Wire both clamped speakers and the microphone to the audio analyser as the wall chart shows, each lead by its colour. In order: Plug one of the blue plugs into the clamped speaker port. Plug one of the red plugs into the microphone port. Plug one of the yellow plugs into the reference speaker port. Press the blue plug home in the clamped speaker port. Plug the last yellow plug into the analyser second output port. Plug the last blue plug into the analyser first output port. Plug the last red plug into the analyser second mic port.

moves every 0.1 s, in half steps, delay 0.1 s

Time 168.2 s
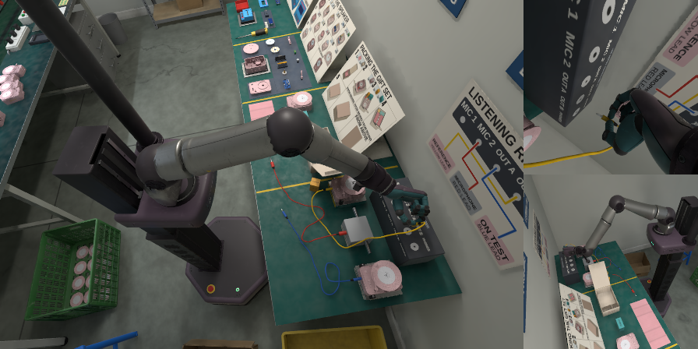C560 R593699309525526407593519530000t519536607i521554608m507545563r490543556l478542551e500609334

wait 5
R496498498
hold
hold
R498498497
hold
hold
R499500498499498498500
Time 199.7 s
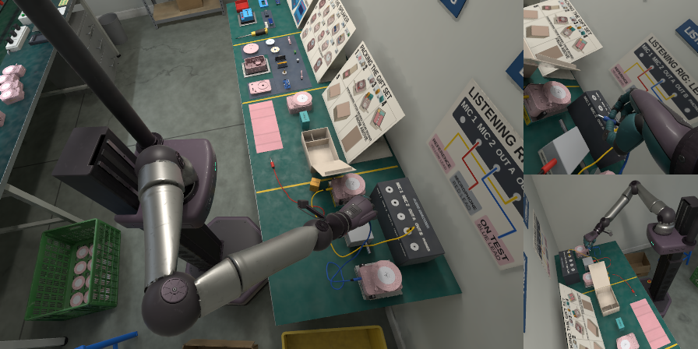C560 R555696320544589510568460561000t519536606i519554608m506545562r490543556l478542551e447619256

R550500496473508489500
R548498500473508491500e555468536
R546498501473510491500
R543496500473510491500t501511495i502489493
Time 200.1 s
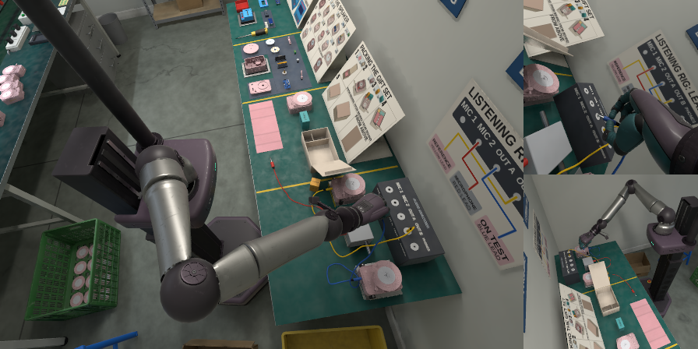C560 R565696319549587494568466564000t519536606i519554608m506545562r490543556l478542551e456616261

R542498499472510490500t501510495i502490493
R542498501470510491500
R541500504471510493500t501508496
R541498504471510493500t501510495
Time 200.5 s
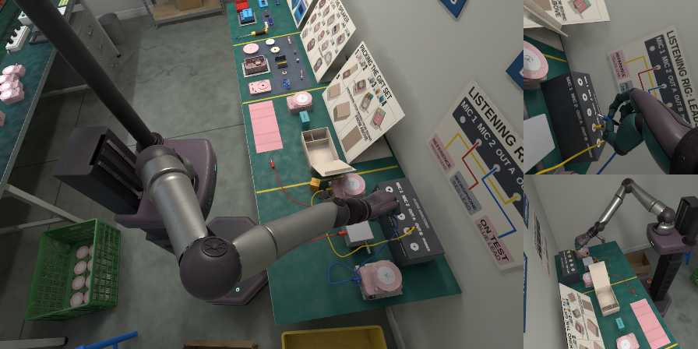C560 R572696318553582477571473565000t519536606i521554608m506545562r490543556l478542551e465610268

R541498504473510491500t501509495r499500499
R538498506473510491500i500489493
R536498507472510490500t501508496i499490493
R531500511472510490500t502510495i501490493
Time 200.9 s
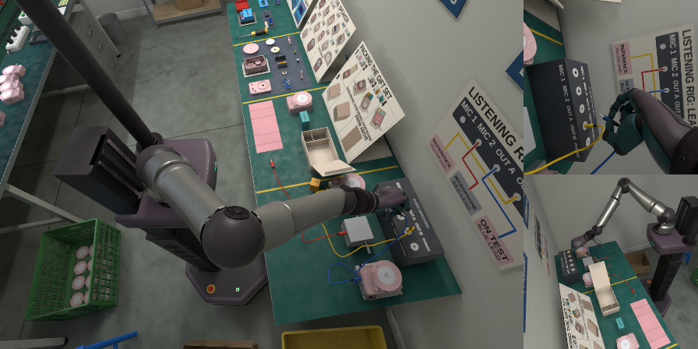C560 R580696318554574461574481565000t519536606i519554608m506545562r490543556l478542551e475605279

R528504510473512489500e548504555
R528512513473514489500t501509496
R526518514475514488500i502491494
R524524515475514488500
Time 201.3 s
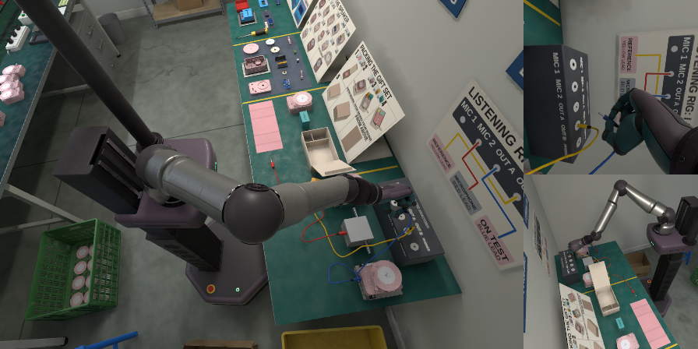C560 R586697319555563445577486562000t520536606i519554608m506545562r489543556l478542551e483605289

R522526515475514488500t501510495
R519526514479512490500t501508496
R515522512480510492500e532540539
R511516510486508493500
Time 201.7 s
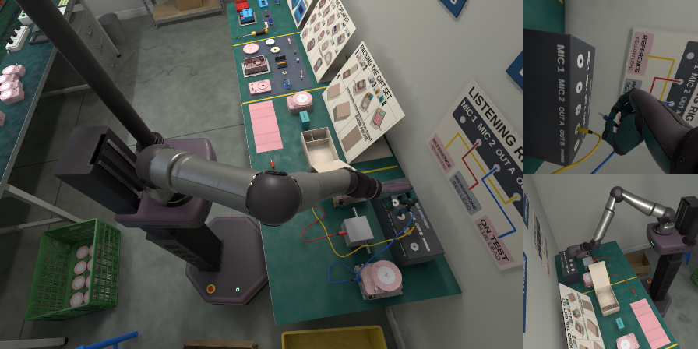C560 R590701321554550432581489557000t520536606i519554608m506545562r489543556l478542551e493612300

R504514507489506495500
R502506503t500508496
R499502503496500498500
hold
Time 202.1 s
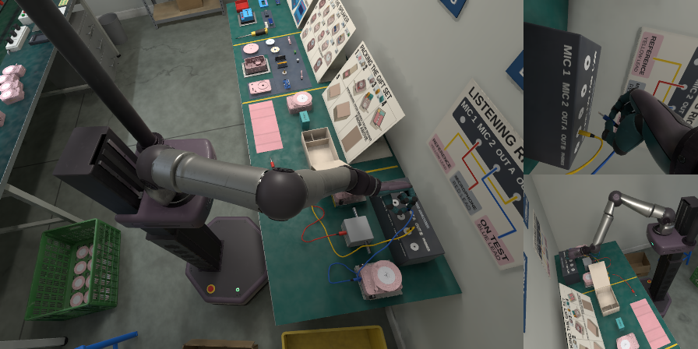C560 R591703322553545429583490555000t520536606i519554608m506545562r489543556l478542551e495615302

hold
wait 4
R498498497
hold
hold
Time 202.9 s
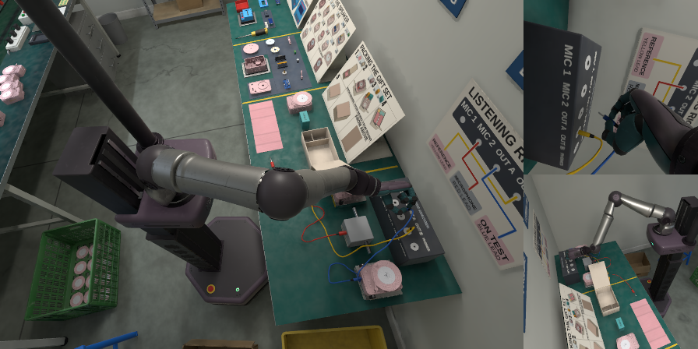C560 R591703322554544428582490556000t520536606i519554608m506545562r489543556l478542551e495616302

hold
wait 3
R497498499497500502500
R497500499495500503500
R498500501490498507500
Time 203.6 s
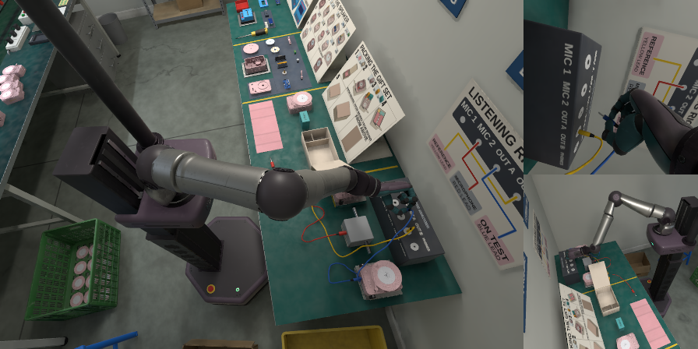C560 R591703322554544428582491556000t520536606i519554608m506545562r489543556l478542551e495615302

R498502501487498506500
R498502501486498507500
R498504501484498508500
R500504500484498508500
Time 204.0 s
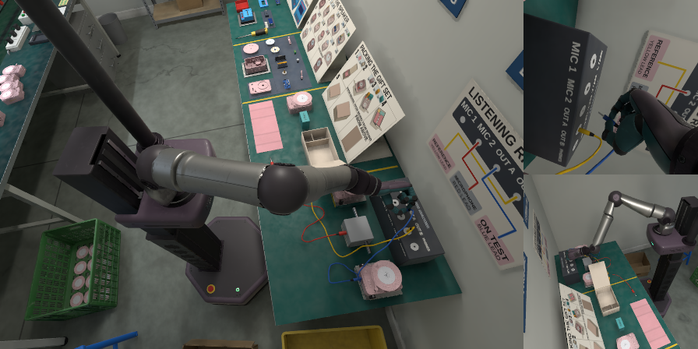C560 R591704322553541426582498557000t520536606i519554608m506545562r489543556l478542551e496614305

R500504500484496508500
R500506500484496508500
R498506501484496508500
R498506501484498508500
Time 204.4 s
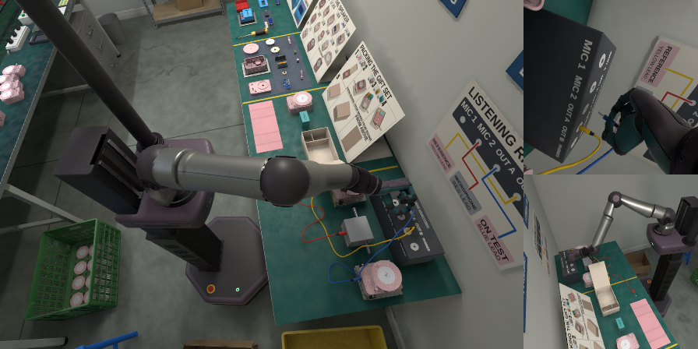C560 R592705322552537423581508558000t520536606i519554608m506545562r489543556l478542551e497614309

R498506501483498507500
R500508500484498505500
R498510501484496505500t499508496e507512514
R500512500484496508500
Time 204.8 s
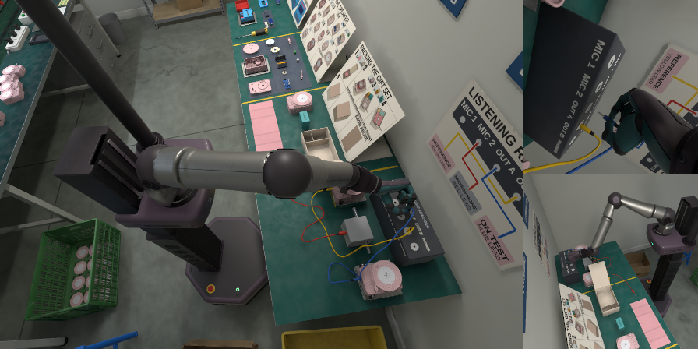C560 R592706322552531420579517558000t520536606i519554608m506545562r489543556l478542551e498614312

R499512498484496508500
R500512500487498506500
R497510499491498504500
R497506499494500502500
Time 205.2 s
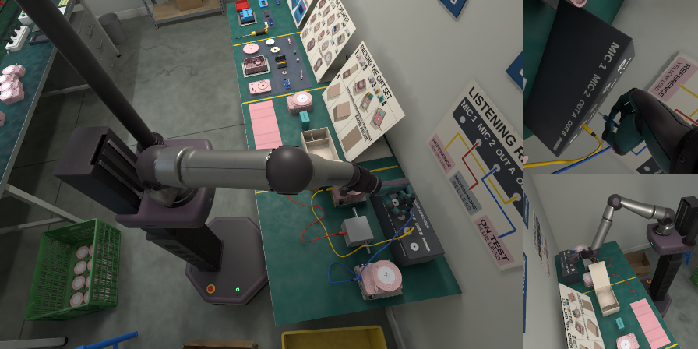C560 R592708322552526419577526558000t520536606i519554608m506545562r489543556l478542551e499615315

hold
hold
hold
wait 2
R499498498501496497500
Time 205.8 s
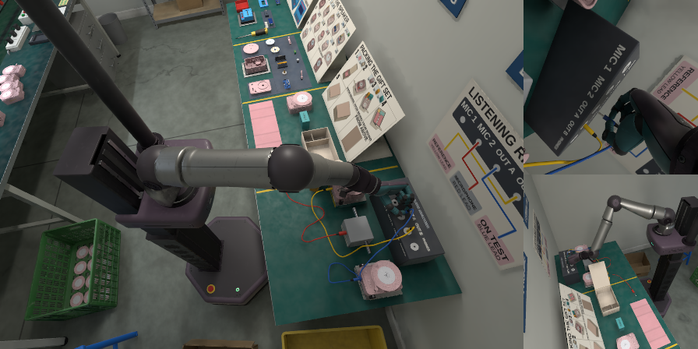C560 R592709322552524418577528557000t519536606i519554608m506545562r489543556l478542551e500616316

R499500498503492493500
R496502498502490489500
R496502498504490488500
R496502498504490488500
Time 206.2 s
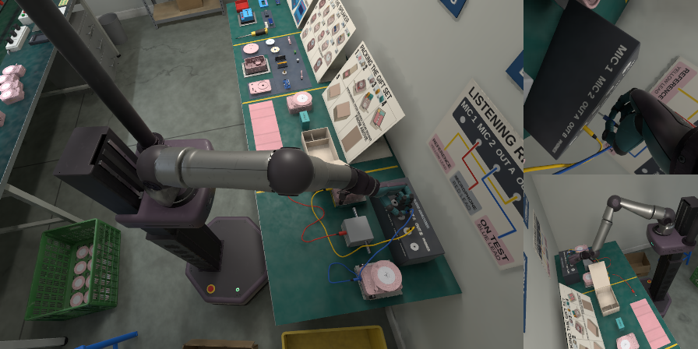C560 R592709322557523421576524561000t519536606i519554608m506545562r489543556l478542551e499617315

R499500498504490488500
hold
R497500499
hold
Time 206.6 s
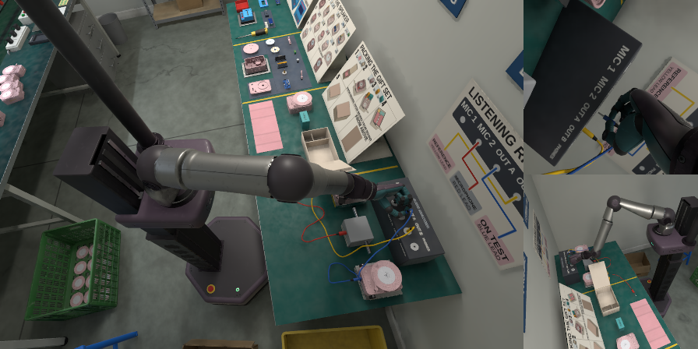C560 R593709322562521424574519565000t519536606i519554608m506545562r489543556l478542551e499619312

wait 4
R497500499
R497502499
R497504499
R499504498
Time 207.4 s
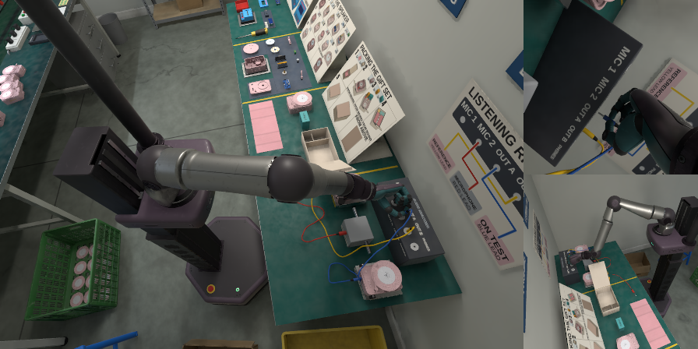C560 R592710322562521424574519565000t519536606i519554608m506545562r489543556l478542551e499619312

R497504499
R497504499
R497504499
R496504498
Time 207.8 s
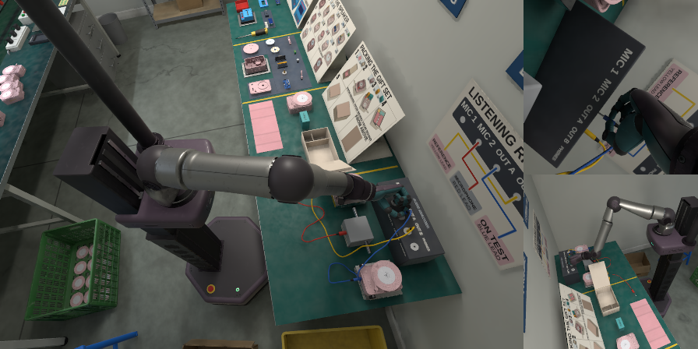C560 R592711322562521424574519565000t519536606i519554608m506545562r489543556l478542551e499620312

hold
hold
hold
Rt499510495i503488492
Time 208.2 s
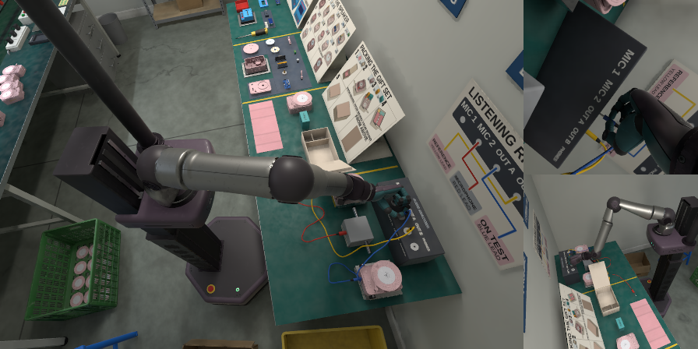C560 R592711322562520424574519565000t519536606i519554608m506545562r489543556l478542551e500620312

R497500499t499512494i503487490
Rt500514492i504485488
Rt500516491i504484487
Rt501517490i504482486
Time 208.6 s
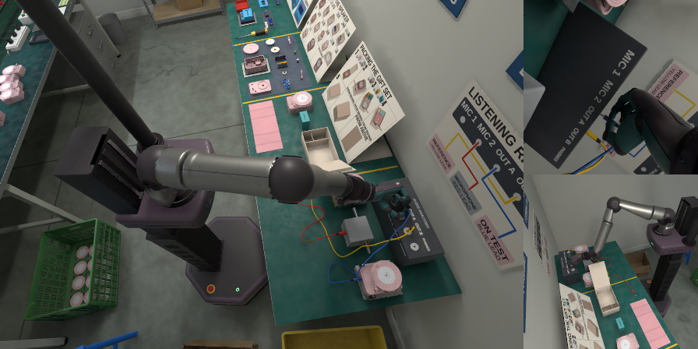C560 R592712322562521424574519565000t518537606i519554608m506545562r489543556l478542551e500620312

Rt501518489i505481485
hold
R496500498
R496502498502500499500
R496504498504500499500
R496504498507500500500
R494504499511500502500e496504483
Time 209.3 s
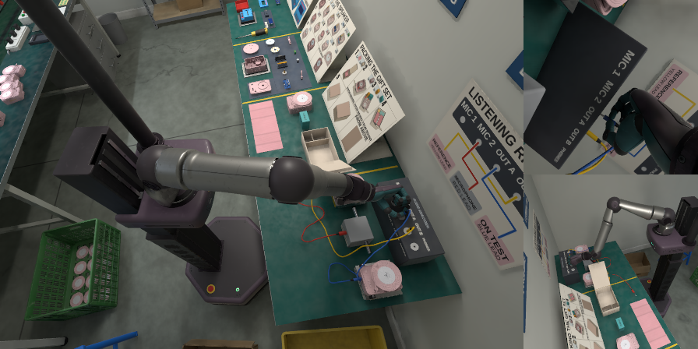C560 R592712322562521424574517565000t518537606i519554608m506545562r489543556l478542551e500621312

R494504499516502502500
R494504499518502502500
R494502499518502502500
R496500501518502502500
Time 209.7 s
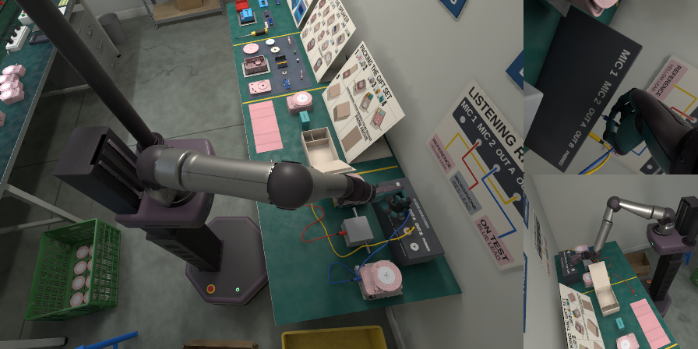C560 R592712322561527426574513566000t518537606i519554608m506545562r489543556l478542551e499621309

R496500501517502501500
R496500501517502501500
R496500501516502502500
hold
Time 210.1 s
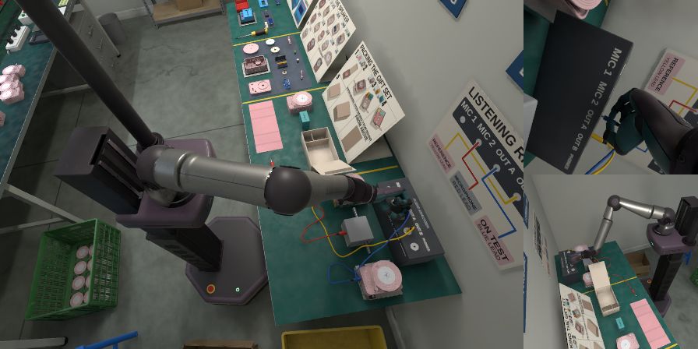C560 R592713322560535428575506566000t518537606i519554608m506545562r489543556l478542551e498620306

R497500502506500501500
hold
hold
hold
